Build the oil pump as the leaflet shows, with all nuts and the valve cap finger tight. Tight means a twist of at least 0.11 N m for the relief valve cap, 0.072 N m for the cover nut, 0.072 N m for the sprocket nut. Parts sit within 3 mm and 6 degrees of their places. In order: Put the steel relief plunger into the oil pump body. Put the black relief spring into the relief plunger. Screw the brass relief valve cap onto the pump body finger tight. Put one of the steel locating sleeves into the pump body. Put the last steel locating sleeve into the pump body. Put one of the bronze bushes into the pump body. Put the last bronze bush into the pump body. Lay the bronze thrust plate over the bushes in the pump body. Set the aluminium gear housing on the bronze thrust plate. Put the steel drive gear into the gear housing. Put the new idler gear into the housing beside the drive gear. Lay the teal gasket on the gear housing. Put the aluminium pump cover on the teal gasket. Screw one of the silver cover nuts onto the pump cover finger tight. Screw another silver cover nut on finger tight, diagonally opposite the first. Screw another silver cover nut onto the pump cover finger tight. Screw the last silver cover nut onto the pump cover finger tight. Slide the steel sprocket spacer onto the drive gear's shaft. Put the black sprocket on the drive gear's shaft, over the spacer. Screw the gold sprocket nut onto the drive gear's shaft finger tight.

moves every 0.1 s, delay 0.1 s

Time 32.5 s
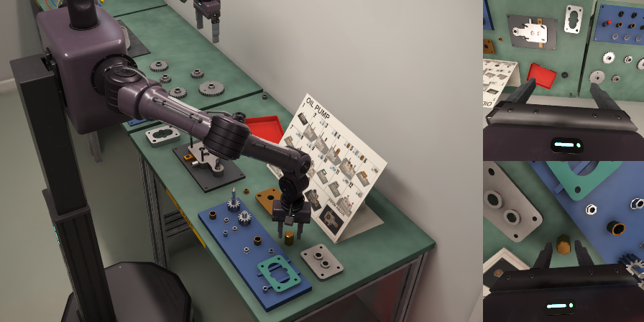C540 R533820535500600500400500509044e488699503 L468725683500600500451500587110e393642691

R499503500
hold
hold
R498498500500500500460
R498499500500500500460
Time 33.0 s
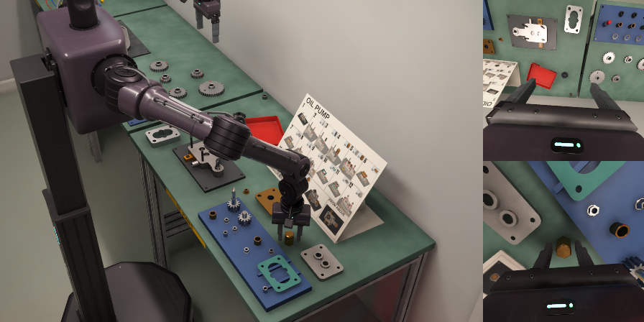C540 R534821535500600501400500509044e488700504 L468724683500600500451500587110e393642691

R499499501500500500460
hold
hold
R498499500500500499468
hold
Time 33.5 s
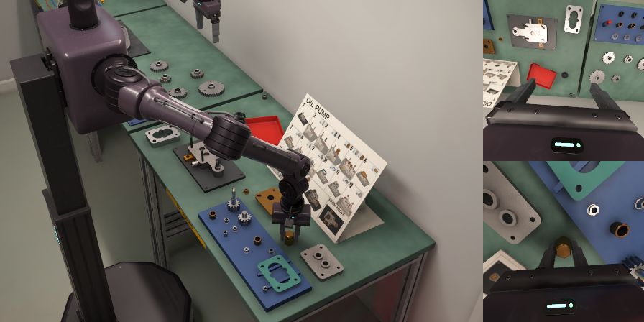C540 R534821535500600501400500509030e488700504 L468725683500600500451500587110e393642691

hold
hold
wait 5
R498498500
hold
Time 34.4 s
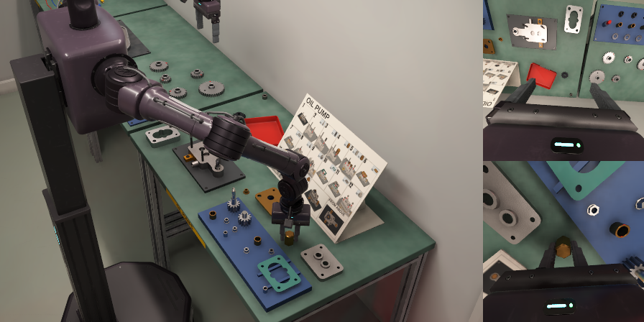C540 R533821535500600501400500509030e488700503 L468725683500600500451500587110e393642691

R499498501
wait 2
R498494502
R496488504500499500500
R492481508500496500500
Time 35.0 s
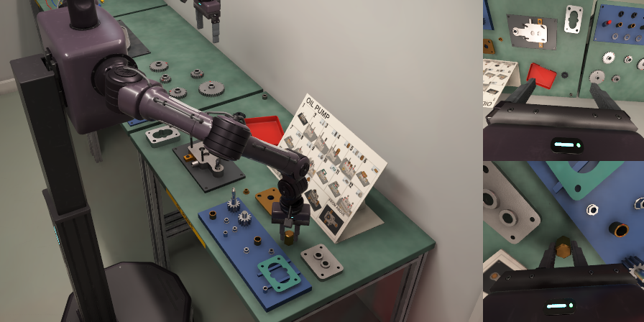C540 R533820536500600501400500509030e487699503 L468725683500600500451500587110e393642691

R488477515500493500500
R481477524499489500500
R475479532499485500500
R471483537500482500500
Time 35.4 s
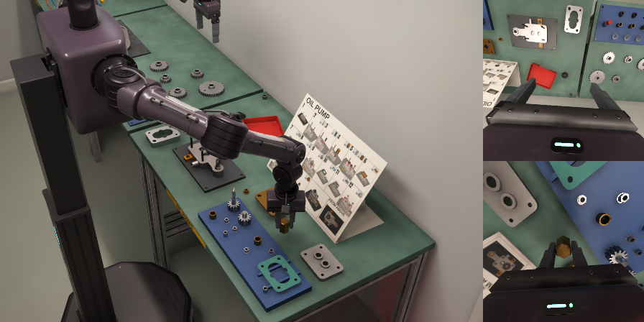C540 R527810544500600500400500495030e486695500 L468724683500600500451500587110e393642691

R469487540500481500500
R467489542500481500500
R467490542500480500500
R467491542500480501500
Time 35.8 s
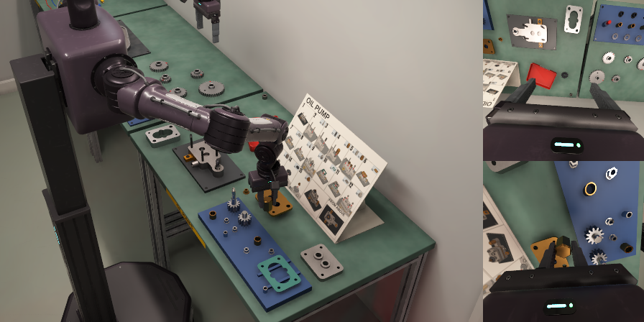C540 R514805562501600500406501466030e490694506 L468725683500600500451500587110e393642691

R468491542500481501500
R467491542500481500500
R467491542500480500500
R467491542500480500500
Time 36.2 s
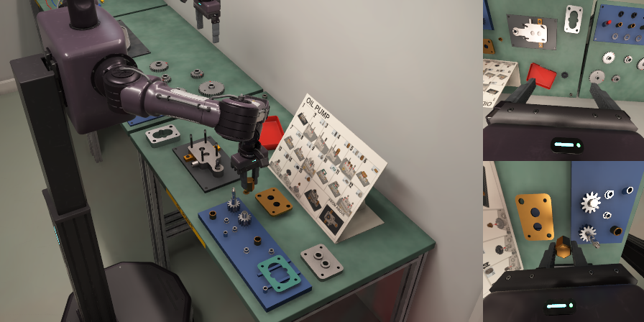C540 R502802579500600500418500442030e494694515 L468725683500600500451500587110e393642691

R467491542500480500500
R468492541500481500500
R469492540500481500500
R471495536501483500500
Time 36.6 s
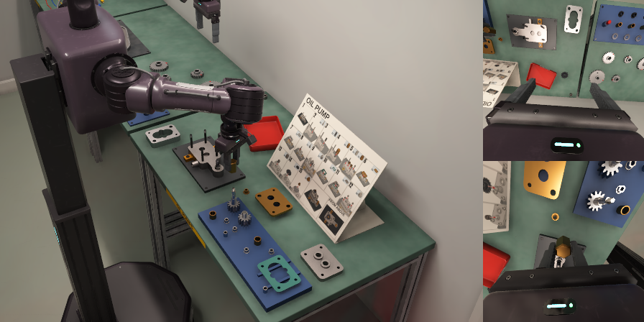C540 R488798597500600500440500420030e498694533 L468725683500600500451500587110e393642691

R476499530501486500500e499500537
R483503521500490500500
R489505513500493500500
R495506505
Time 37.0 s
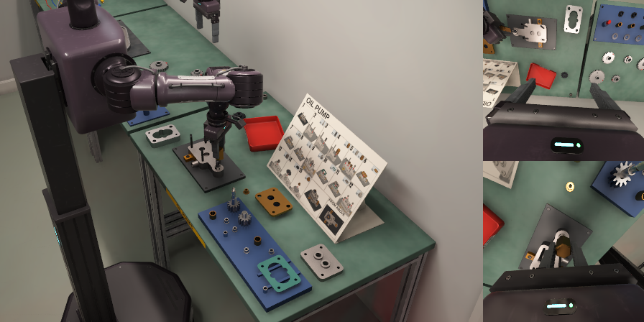C540 R477798612500600500460500409030e498695551 L468725684500600500451500587110e393642691

R499505500
hold
hold
R499499499
